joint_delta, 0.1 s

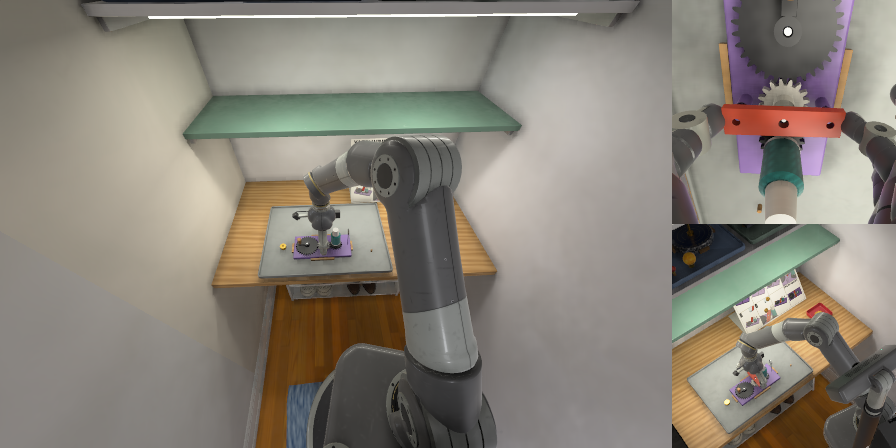R joints -21 38 16 96 -28 56 15, 546 316 74, 0 0 -100, 97 22 0, 97, tips 0 -61 176, 30 95 177, 0 59 178, -30 94 177. Torso joints 780. Base. Camera 17 171 786, 65 12 -75, 18 -98 0

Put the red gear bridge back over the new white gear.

R499504499501500493503485t500511500i500501499m500484500r500500500 B500500500
